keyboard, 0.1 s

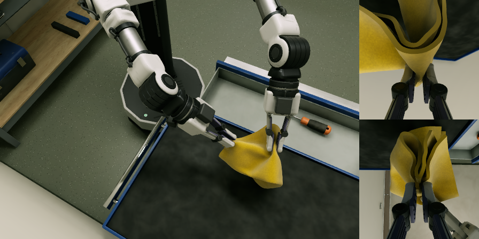R 88 638 290, 73 62 -26, 33 1 94, 7. L 198 633 272, -7 73 -68, 98 -6 -17, 9. Camera 1766, -5 88 48, 100 5 0

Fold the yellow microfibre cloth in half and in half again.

R> a7 f5 w1 q1 j1 x3 L> a8 f8 w2 i1 l2 x3
